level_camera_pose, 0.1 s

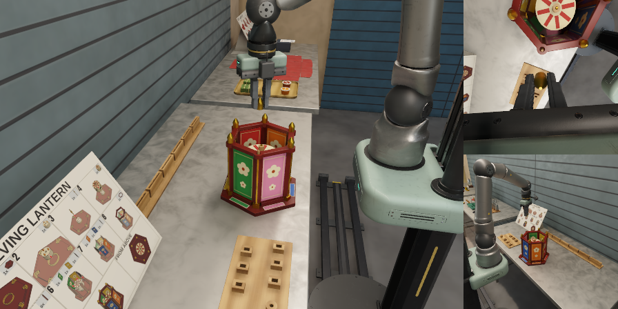R 70 341 819, 0 100 -1, 96 0 28, 18. Base. Camera 1514, 0 52 86, 100 0 0
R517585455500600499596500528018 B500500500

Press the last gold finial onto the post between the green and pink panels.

R518599456500600500595500530000
